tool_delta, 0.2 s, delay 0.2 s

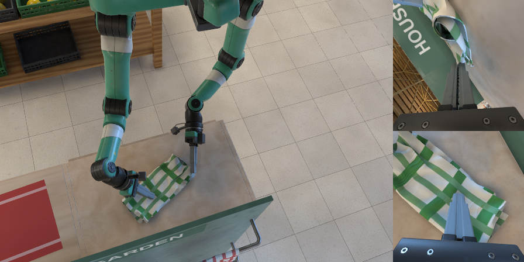R -58 1331 404, 58 81 -8, -13 -1 -99, 0. L 92 1321 503, 1 30 -96, 42 87 27, 1. Base. Camera 2488, 7 89 45, 100 -8 0

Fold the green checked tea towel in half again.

R499499502500500500501 L497496499500500467499 B500500500
